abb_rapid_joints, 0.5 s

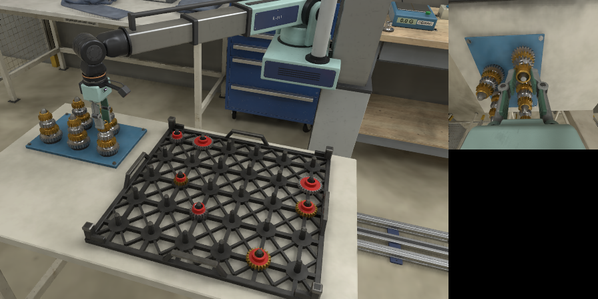R joints -54 91 190 190 0 -91 54, 546 680 129, 0 0 -100, 0 100 0, 28. Torso joints 655. Base. Camera -51 1482 736, 20 -77 -60, -96 -28 4
MoveAbsJ [-53.9,90.8,190.5,190.5,0.0,-90.6,53.8], vmax, fine, tool0;
g_MoveTo 28.1;
Set_torso [655.0];
Set_base [0.0,0.0,0.0];

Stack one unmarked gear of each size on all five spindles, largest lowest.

MoveAbsJ [-53.9,90.3,190.6,190.6,0.0,-90.1,53.8], vmax, fine, tool0;
g_MoveTo 43.2;
Set_base [-0.2,0.0,0.0];
